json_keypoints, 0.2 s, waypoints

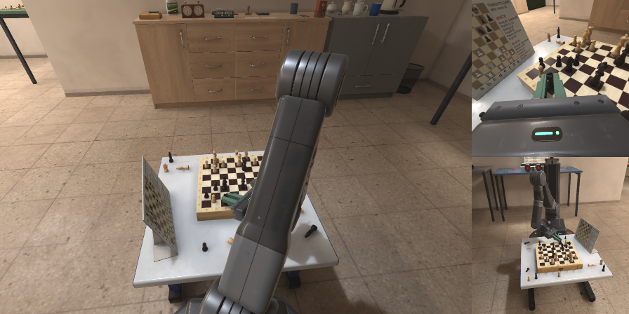R 458 33 479, 59 73 -34, 77 -63 0, 12. Base. Camera -83 0 1075, 79 1 -61, 1 -100 0
{"arm": {"points": [386.5, -54.3, 519.8, 445.3, 43.4, 479.1, 470.2, 23.1, 479.1]}, "base": [0.0, 0.0, 0.000]}

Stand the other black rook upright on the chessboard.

{"arm": {"points": [386.0, -54.4, 519.4, 439.7, 47.0, 477.6, 474.6, 18.5, 477.7]}, "base": [-0.1, -0.1, 0.000]}
